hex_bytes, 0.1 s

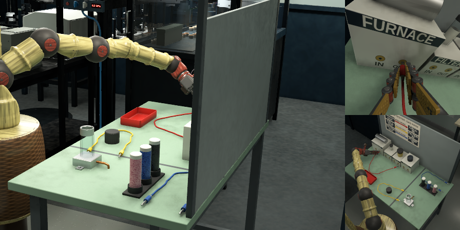R 203 654 2211, 65 58 -50, -35 -35 -87, 13. Camera 720, 1 30 95, 100 -4 0

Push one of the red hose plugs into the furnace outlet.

8147FD8187FD8157FDFFF
